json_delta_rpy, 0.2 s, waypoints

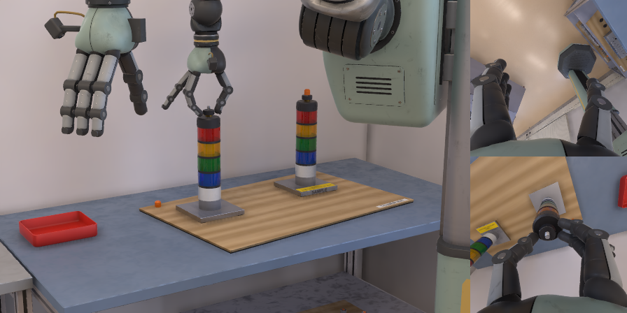R 557 -309 270, 0 0 -100, 77 64 0, 32, tips 0 -26 145, 23 24 146, 0 23 146, -23 97 134. L 338 446 405, 0 0 -100, 0 -100 0, 126, tips 0 76 145, 23 -74 147, 0 -74 147, -23 -74 147. Base. Camera -246 1357 608, 39 -89 -24, -92 -40 0

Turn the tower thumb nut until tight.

{"right": {"position": {"x": 1.7, "y": 5.6, "z": -0.4}, "rotation": {"roll": 0.4, "pitch": -0.1, "yaw": 53.7}, "grip": 0.24, "thumb": {"thumb_x": 0.0, "thumb_y": 1.6, "thumb_z": -0.6}, "index": {"index_x": 0.0, "index_y": 0.5, "index_z": 0.4}, "middle": {"middle_x": 0.0, "middle_y": 0.3, "middle_z": -0.1}, "ring": {"ring_x": 0.0, "ring_y": 4.9, "ring_z": -4.7}}, "left": {"position": {"x": -0.2, "y": 0.2, "z": 0.1}, "rotation": {"roll": 0.0, "pitch": -0.1, "yaw": 0.0}}, "base": {"forward": 0.0, "left": 0.5, "turn_left": 0.1}}
